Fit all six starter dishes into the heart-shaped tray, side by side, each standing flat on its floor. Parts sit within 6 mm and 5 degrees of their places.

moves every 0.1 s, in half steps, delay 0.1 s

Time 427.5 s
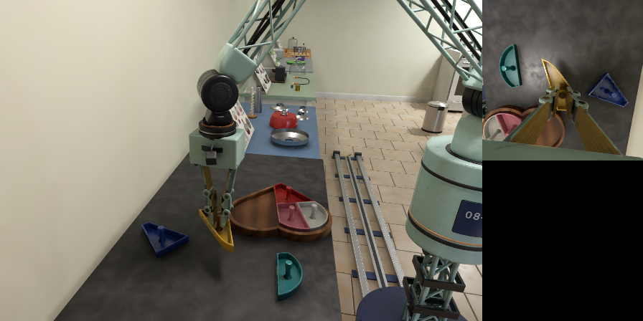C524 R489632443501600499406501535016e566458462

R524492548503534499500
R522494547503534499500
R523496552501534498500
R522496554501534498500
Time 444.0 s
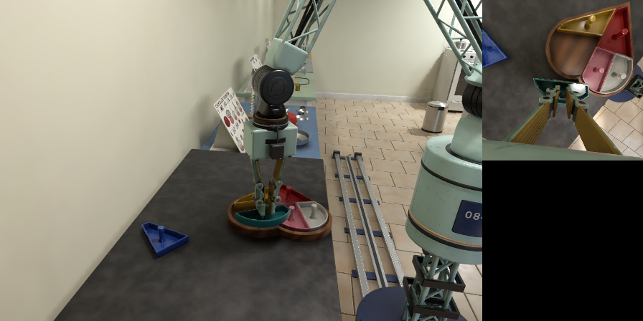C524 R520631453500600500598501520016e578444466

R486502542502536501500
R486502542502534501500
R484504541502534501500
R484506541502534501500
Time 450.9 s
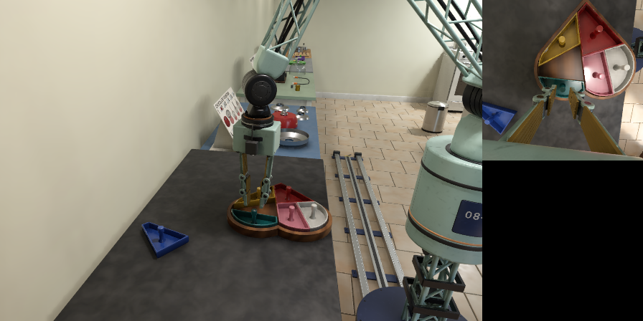C524 R514637471499600501595501468035e571450477

R484494497
R466488493500500500504
R444488486
R425488479
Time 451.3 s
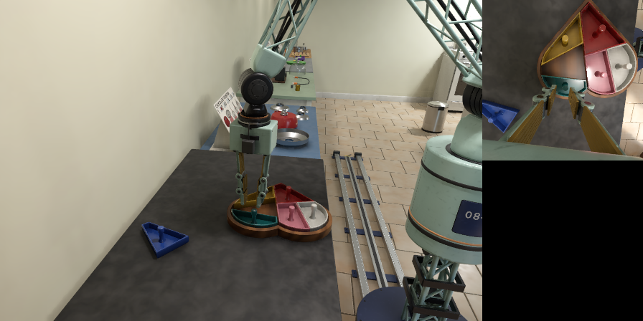C524 R509635470500600501595501468036e569451477

R411488475
R408488474
R406490471
R404494471
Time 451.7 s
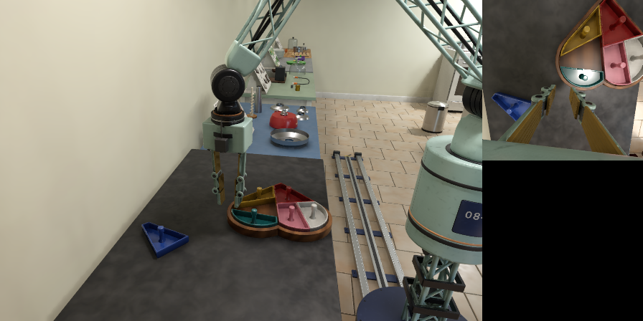C524 R489632465501600501595500468039e562459474

R402498472
R403502476499500504504
R400504477
R397508479
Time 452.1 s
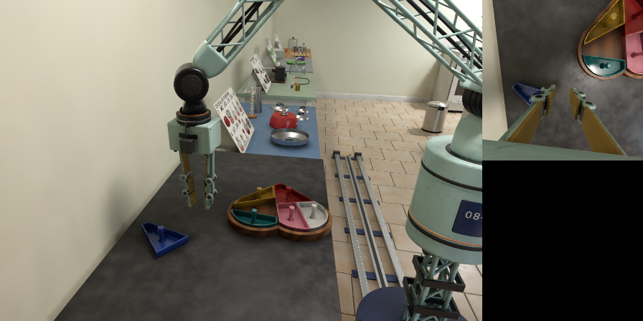C524 R468632459502600501595499468043e553473471

R404514477
R416518479
R438518484
R459516489
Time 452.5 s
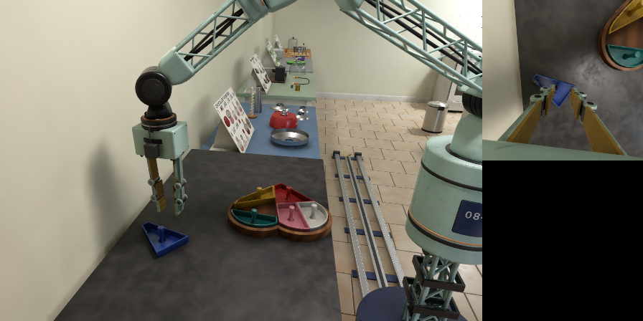C524 R448634454502600501595498468043e544489468

R479510493498500506503
R494504498498500506503
R499500502499500504503
R500500500499500504497
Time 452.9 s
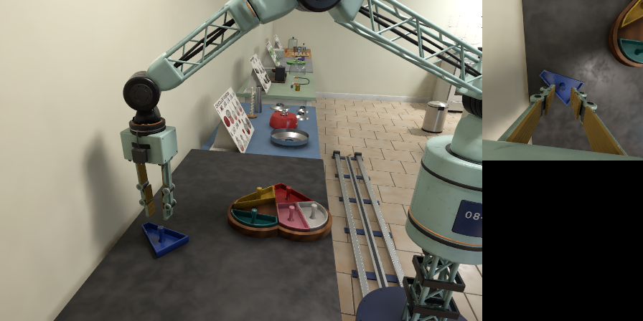C524 R444636453500600501595500468046e543491468

hold
hold
hold
R500500500
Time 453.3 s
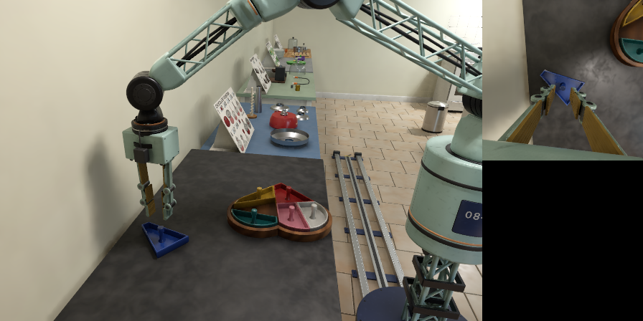C524 R444636453499600500595501468041e544490468

hold
hold
R500514500
R502528501500500500497
R500540500
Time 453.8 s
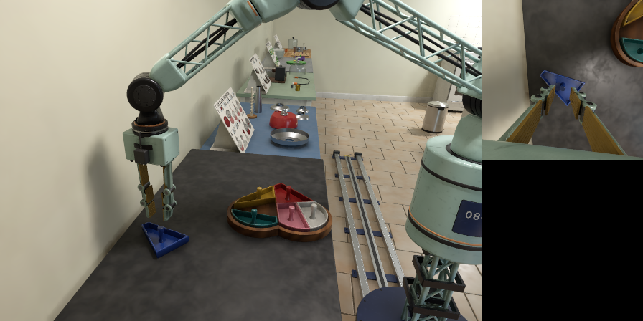C524 R444639453499600500595501468041e543491468

R501544498500500500495
R500544500
R501542503
R499536502
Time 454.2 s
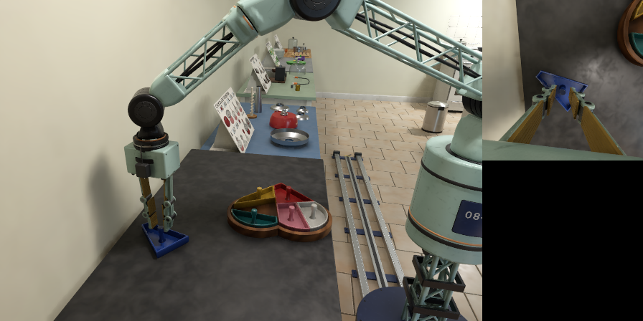C524 R445648453500600500595500468036e540498468

R497530501
R498516499
R500506500500500500503
hold
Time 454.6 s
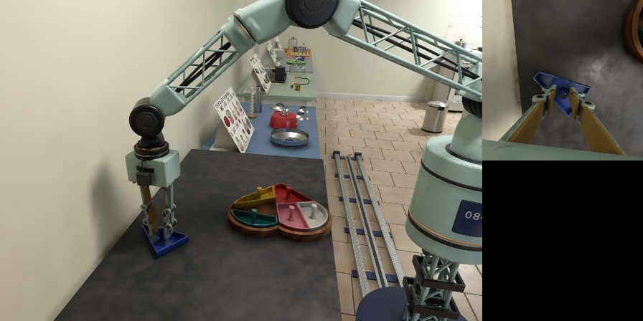C524 R444653453500600500595500468036e539500468

R500500500500500500463
hold
hold
hold
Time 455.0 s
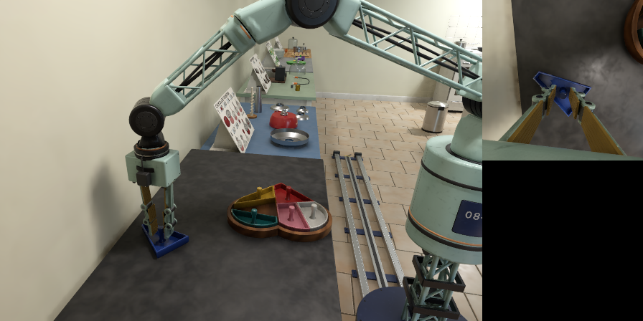C524 R444652453500600500595500468025e539500468

hold
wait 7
R500498500
R498494499
R499488497
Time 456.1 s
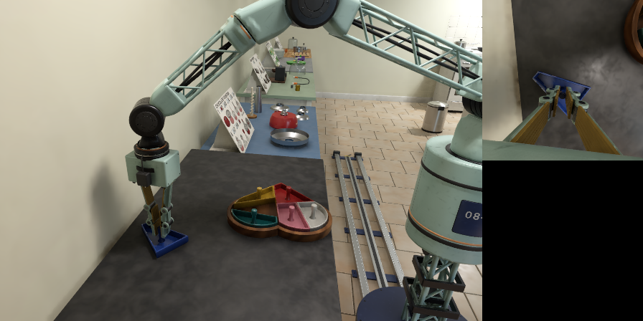C524 R444652453500600500595500468016e539500468

R501484498
R501484498
R500480500
R503474499
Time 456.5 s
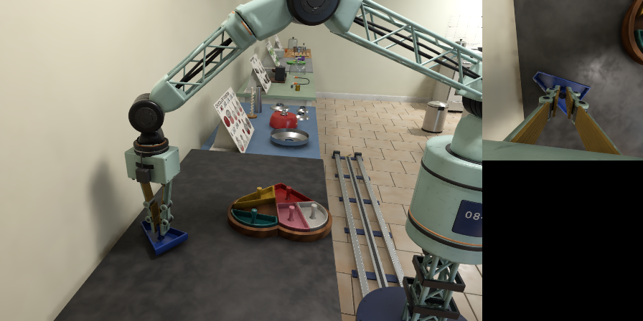C524 R444649453500600500595500468016e540498468

R504466499
R509458503500496500500
R520452509500490500500
R532450517500484500500
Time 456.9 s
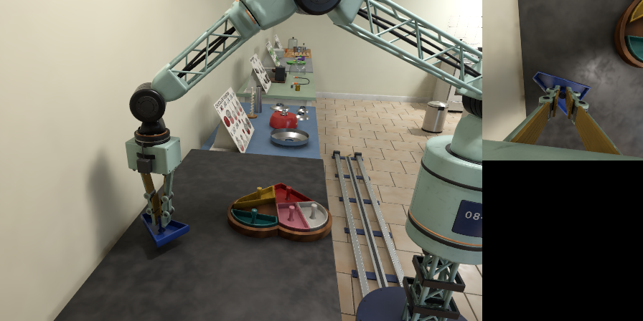C524 R447640454499600500596501471016e544490469

R547452522501482498500
R555460525501482496500
R561468526501482496500
R560478528501482496500
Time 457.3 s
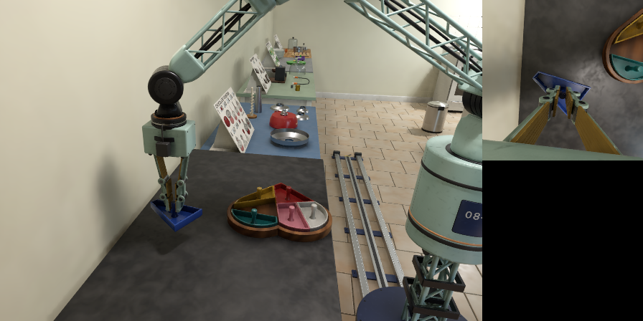C524 R456632458498600500599502483016e550478471

R560482530499482496500
R560486530499482496500
R558490530501482496500
R558492528501482496500
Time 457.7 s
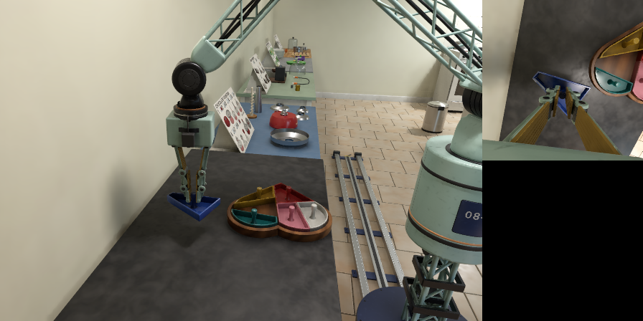C524 R471629466497600499600503499016e559464476

R562494529501482496500
R563494531501482496500
R565494532501482496500
R563496531501482496500
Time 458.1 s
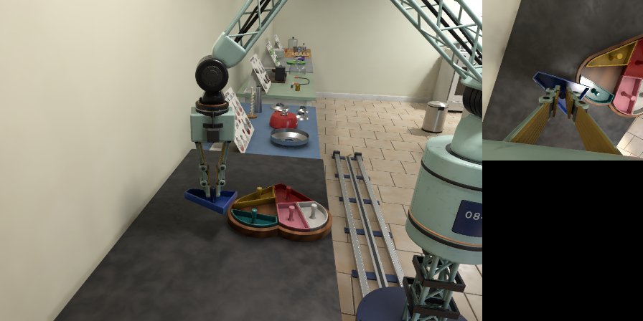C524 R485628472498600500599502514016e565456480

R563500531501482496500
R561502533501482496500
R563504533501482496500
R563504533501482496500
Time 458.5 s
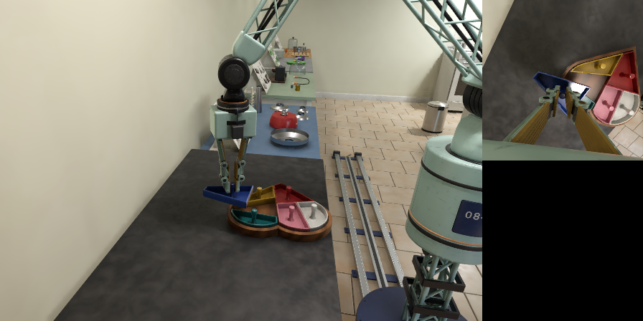C524 R500629480498600500596502528016e570449484

R561506531501482496500
R560510528501482496500
R556516527501484498500
R546524521501488498500
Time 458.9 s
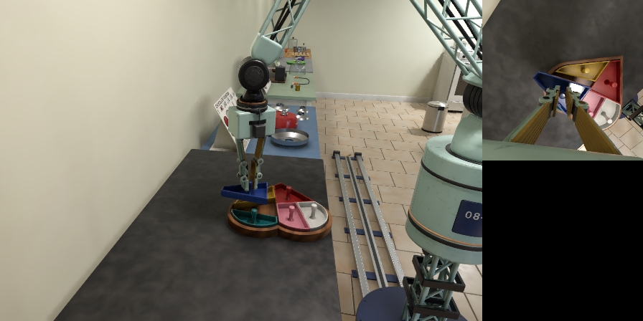C524 R513631486498600499591502541016e574445488

R533534515
R520536509501498496500
R511532506
R504524501
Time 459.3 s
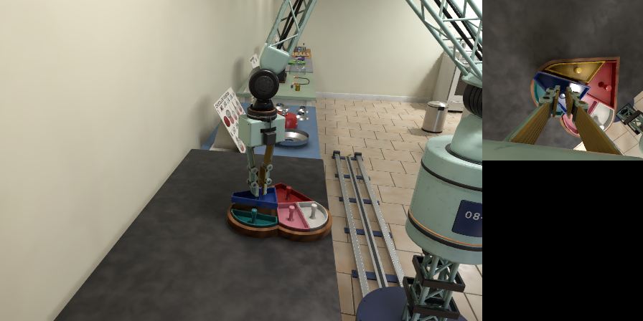C524 R518638488499600500590501543016e572448489

R500518500
R498508499
hold
R500498500
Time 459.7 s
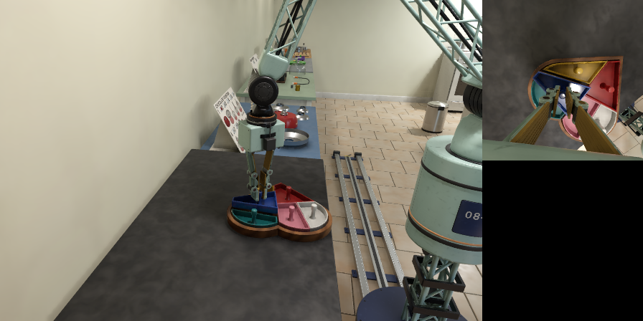C524 R518641488500600500590501543016e569451489

hold
hold
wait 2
R497500501
hold
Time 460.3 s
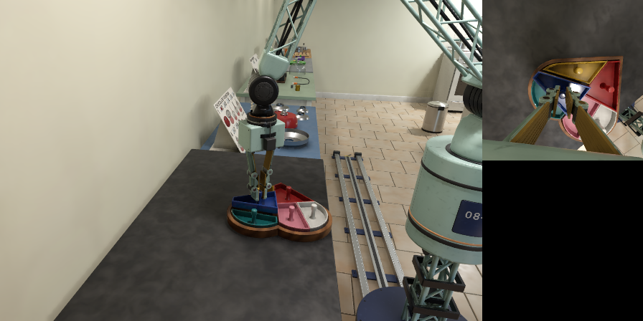C524 R518641489499600500590501543016e569451489

R497502501
R500502500
R500504500
R500504500
